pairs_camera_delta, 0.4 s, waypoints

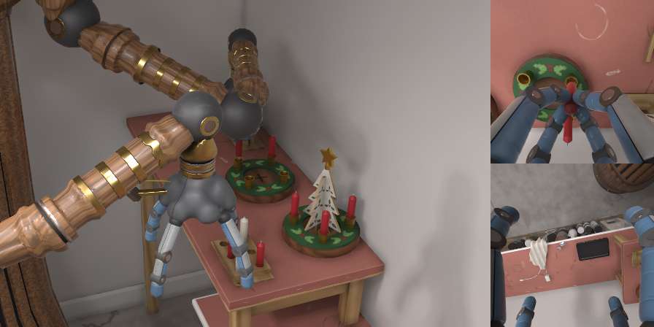R -87 167 1291, -4 86 51, 57 -40 72, 195, tips 0 -110 179, 109 0 179, 0 109 179, -109 0 179. L -18 -86 2101, -3 86 50, -92 -23 32, 14, tips 0 15 178, 18 1 179, 0 -19 178, -16 0 179. Base. Camera 1147, 3 -86 -51

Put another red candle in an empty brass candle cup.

R: position x=+0 y=+0 z=+0 rotation rx=+0.0 ry=+0.0 rz=-0.1 | L: position x=+0 y=+2 z=+0 rotation rx=+0.4 ry=+0.0 rz=+0.0 grip=-14 thumb thumb_x=+0 thumb_y=-12 thumb_z=-6 index index_x=-19 index_y=+0 index_z=-10 middle middle_x=+0 middle_y=+17 middle_z=-10 ring ring_x=+18 ring_y=+1 ring_z=-11 | base forward=+0 left=+0 turn_left=+0.0
